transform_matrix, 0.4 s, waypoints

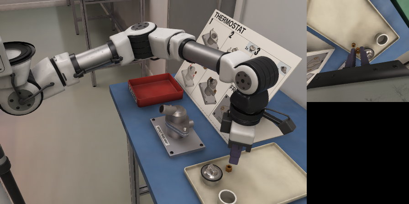R 638 -398 79, 0 0 -100, -76 -65 0, 14. Camera 231 -688 568, 42 69 -58, 86 -52 0
matrix: 0.651 -0.759 -0.001 0.638 -0.759 -0.651 0.002 -0.398 -0.002 -0.001 -1.000 0.079; gripper: 0.014

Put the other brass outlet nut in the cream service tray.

matrix: 0.484 -0.875 0.000 0.639 -0.875 -0.484 0.004 -0.417 -0.003 -0.002 -1.000 0.055; gripper: 0.004
